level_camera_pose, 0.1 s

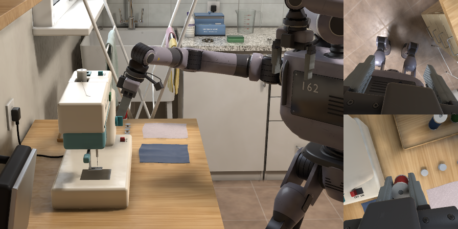R -162 592 1820, -34 94 2, 6 0 100, 29. L 345 397 1591, 0 100 0, -74 0 68, 94. Camera 710, 0 31 95, 100 -1 0
R460648705466594502506500600029 L586599648500600500426500568094

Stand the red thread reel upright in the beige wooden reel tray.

R448648712466594502506500600000
